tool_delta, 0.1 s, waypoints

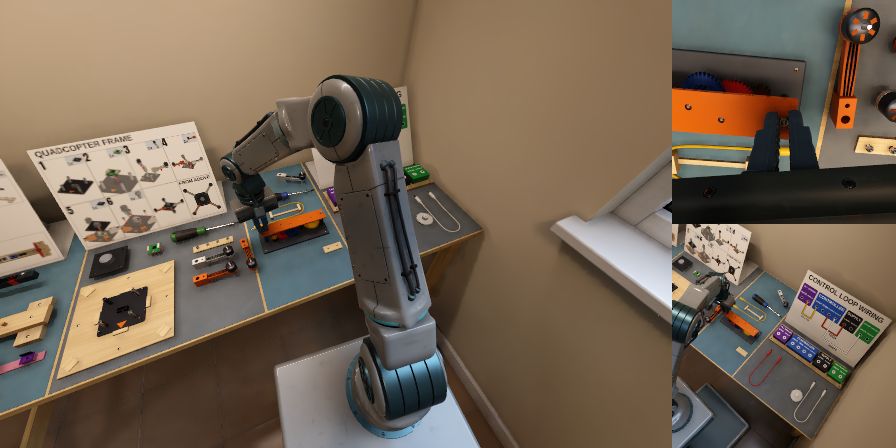R -217 569 489, 0 100 0, -84 0 -54, 8. Base. Camera 642, 0 75 66, 100 0 0

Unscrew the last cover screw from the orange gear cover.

R499500500500499400492 B500500500
